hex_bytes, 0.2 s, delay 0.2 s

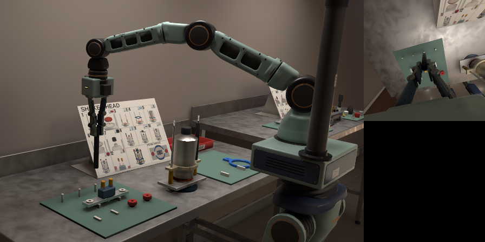R -270 389 1501, 0 100 0, 64 0 77, 17. Base. Camera 619, 1 22 98, 100 -7 0

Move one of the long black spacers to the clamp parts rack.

7F87F6922800800800EF0800800800
